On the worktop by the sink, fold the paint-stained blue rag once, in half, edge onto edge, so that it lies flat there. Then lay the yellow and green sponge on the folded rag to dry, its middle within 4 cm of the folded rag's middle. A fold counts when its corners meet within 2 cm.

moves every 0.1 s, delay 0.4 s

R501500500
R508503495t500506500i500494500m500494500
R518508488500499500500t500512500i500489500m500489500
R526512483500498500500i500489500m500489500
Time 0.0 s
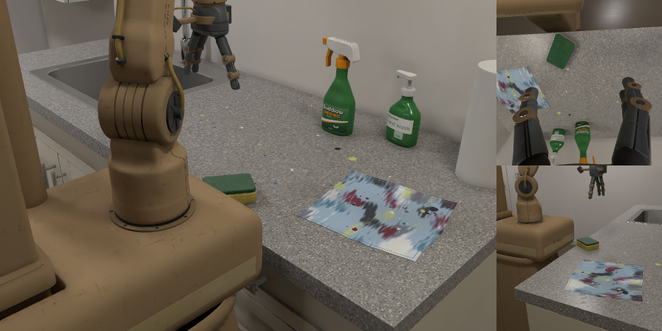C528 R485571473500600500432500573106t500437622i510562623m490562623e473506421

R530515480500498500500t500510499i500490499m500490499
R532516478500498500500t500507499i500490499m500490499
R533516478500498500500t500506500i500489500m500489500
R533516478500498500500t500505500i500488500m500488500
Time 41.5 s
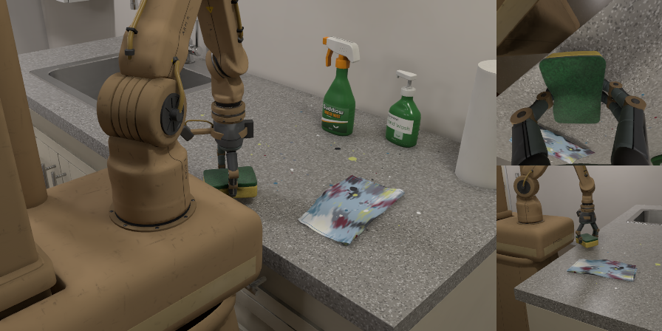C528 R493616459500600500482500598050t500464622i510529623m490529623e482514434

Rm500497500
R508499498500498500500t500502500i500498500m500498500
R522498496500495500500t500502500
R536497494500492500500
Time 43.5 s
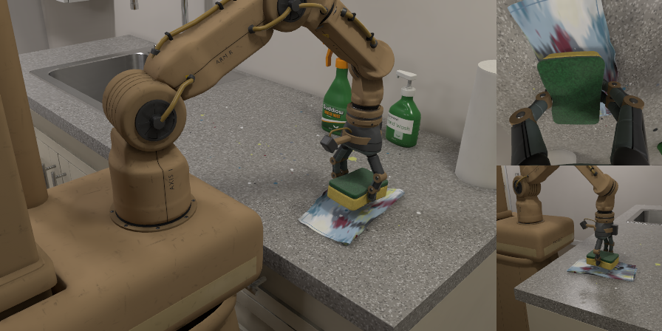C528 R550616450499600499439500579052t500462622i510528623m490528623e511531427

hold
hold
Rt500502500i500499500m500499500
Rt500497500i500508500m500508500
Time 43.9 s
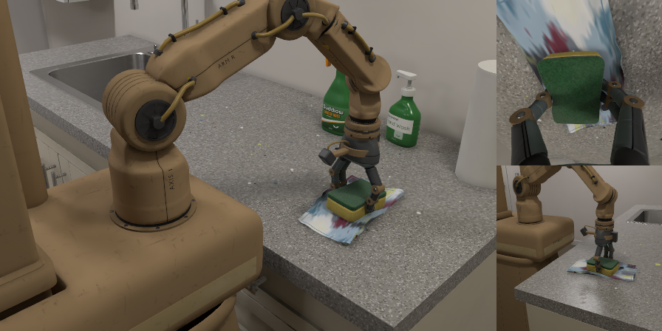C528 R550621450500600500439500579052t500462622i510528623m490528623e512534428

Rt500491500i500517500m500517500
Rt500490500i500518500m500518500
Rt500491500i500515499m500515499
Rt500495500i500508499m500508499
Ri500503499m500503499
hold
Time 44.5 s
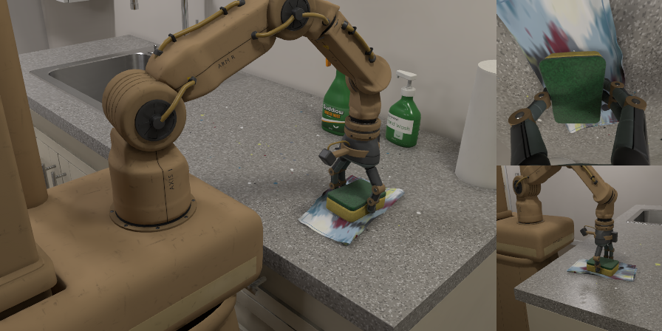C528 R550621450500600500439500579062t500459622i510535624m490535624e513534428

hold
hold
R501494500
R501483500
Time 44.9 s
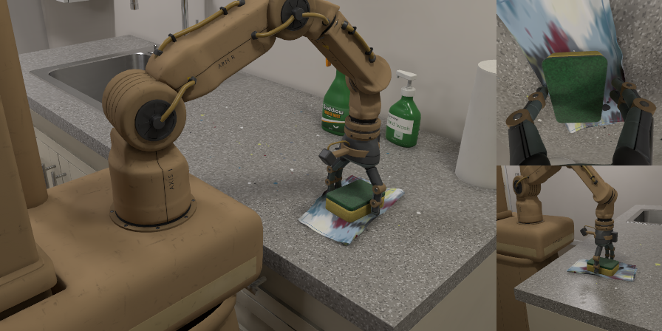C528 R550621450500600500439500579084t500451623i510548623m490548623e513534428

R500474499t500497499i500503500m500503500
R500470499
R501467500t500497500
R501462500t500499500
R500463499
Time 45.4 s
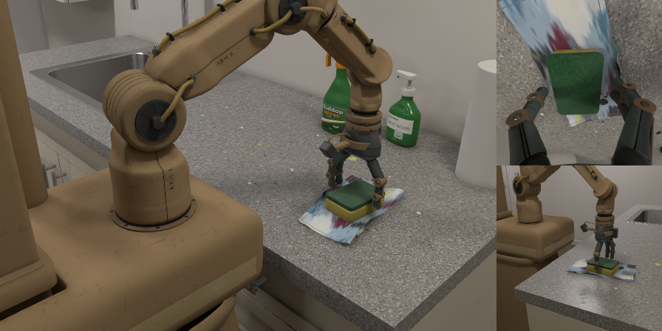C528 R550616450500600500439500579084t500450623i510548623m490549623e512532427

R500470499
R501480499
hold
R501499500
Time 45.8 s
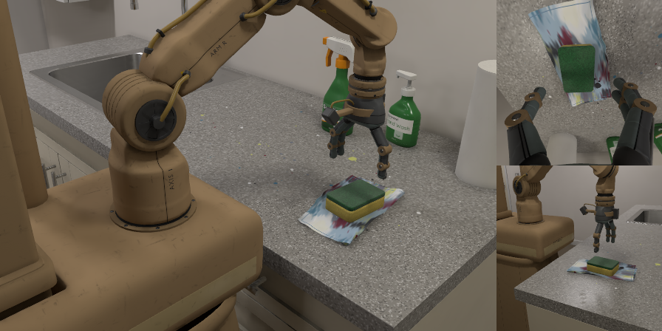C528 R550603450500600500439500579089t500447622i510551623m490551623e508525425

hold
hold
hold
hold
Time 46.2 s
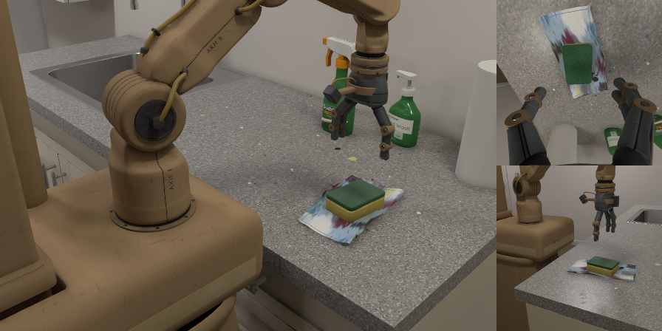C528 R550594450500600500439500579089t500448622i510551623m490551623e506522424

hold
hold
hold
hold
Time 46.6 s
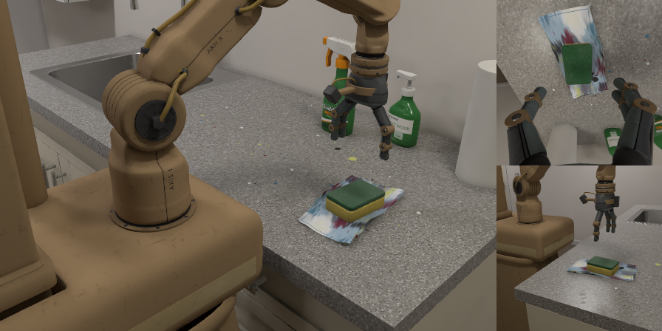C528 R550594450500600500439500579089t500448622i510551623m490551623e506522424

hold
hold
hold
hold
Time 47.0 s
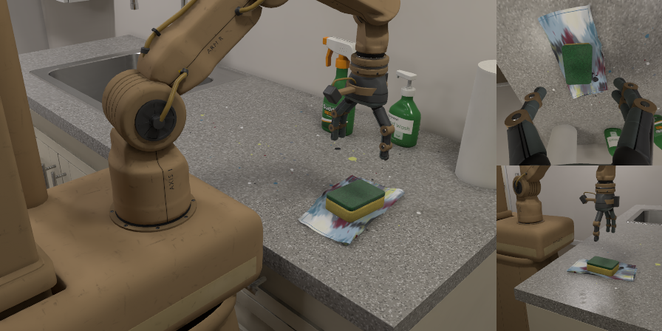C528 R550594450500600500439500579089t500448622i510551623m490551623e506522424

done
